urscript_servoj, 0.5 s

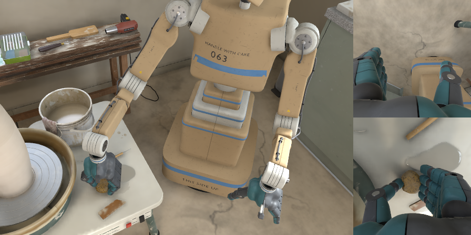R joints 36 26 68 25 -94 -109, 597 -382 31, 0 0 -100, -35 94 0, 43, tips 0 -38 181, 43 31 184, 14 31 184, -14 31 184, -43 31 184. L joints 28 10 91 12 -116 99, 503 242 57, -13 0 -99, 0 -100 0, 156, tips 0 97 180, 43 -93 183, 14 -93 183, -14 -93 183, -43 -93 183. Torso joints 250. Camera 1179 28 1201, -66 -14 -74, -28 96 7
servoj([0.6263, 0.4604, 1.1898, 0.4382, -1.6484, -1.9072]) # right
rq_move(184) # right
set_thumb([0.000, -0.038, 0.181]) # right
set_index([0.043, 0.031, 0.184]) # right
set_middle([0.014, 0.031, 0.184]) # right
set_ring([-0.014, 0.031, 0.184]) # right
set_little([-0.043, 0.031, 0.184]) # right
servoj([0.4927, 0.1728, 1.5952, 0.2102, -2.0170, 1.7318]) # left
rq_move(0) # left
set_thumb([0.000, 0.097, 0.180]) # left
set_index([0.043, -0.093, 0.183]) # left
set_middle([0.014, -0.093, 0.183]) # left
set_ring([-0.014, -0.093, 0.183]) # left
set_little([-0.043, -0.093, 0.183]) # left
set_torso([0.250])

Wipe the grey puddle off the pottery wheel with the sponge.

servoj([0.5319, 0.4857, 1.3195, 0.4697, -1.6792, -1.8837]) # right
rq_move(209) # right
set_thumb([0.000, -0.035, 0.181]) # right
set_index([0.043, 0.030, 0.183]) # right
set_middle([0.014, 0.030, 0.183]) # right
set_ring([-0.014, 0.030, 0.183]) # right
set_little([-0.043, 0.030, 0.183]) # right
servoj([0.4931, 0.1734, 1.5931, 0.2103, -2.0156, 1.7313]) # left
